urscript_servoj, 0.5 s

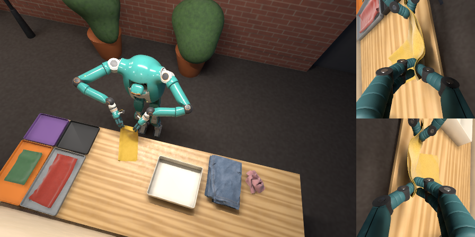R joints 78 62 -80 126 -132 46 -103, 450 -55 942, 47 49 -74, 78 17 61, 0, tips 0 -8 147, 12 4 147, -12 7 148. L joints 61 60 -61 126 -130 55 -117, 451 67 937, 47 -49 -74, -77 18 -61, 0, tips 0 9 147, 12 -6 148, -12 -8 148. Torso joints 486. Base. Camera 1102 514 2483, -48 -6 -87, -23 97 5
servoj([1.3589, 1.0900, -1.3916, 2.2021, -2.3086, 0.8030, -1.7957]) # right
rq_move(255) # right
set_thumb([0.000, -0.008, 0.147]) # right
set_index([0.012, 0.004, 0.147]) # right
set_middle([-0.012, 0.007, 0.148]) # right
servoj([1.0638, 1.0462, -1.0581, 2.1979, -2.2661, 0.9559, -2.0347]) # left
rq_move(255) # left
set_thumb([0.000, 0.009, 0.147]) # left
set_index([0.012, -0.006, 0.148]) # left
set_middle([-0.012, -0.008, 0.148]) # left
set_torso([0.486])
set_base([0.000, 0.000, 0.0000])

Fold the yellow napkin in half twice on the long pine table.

servoj([1.5323, 1.1612, -1.3418, 2.2255, -1.9807, 0.8588, -1.9038]) # right
set_thumb([0.000, 0.021, 0.129]) # right
set_index([0.012, -0.015, 0.136]) # right
set_middle([-0.012, -0.019, 0.134]) # right
servoj([1.2162, 1.1028, -0.9800, 2.2378, -2.0077, 1.0632, -2.0384]) # left
rq_move(254) # left
set_thumb([0.000, -0.007, 0.139]) # left
set_index([0.012, 0.008, 0.142]) # left
set_middle([-0.012, 0.005, 0.142]) # left
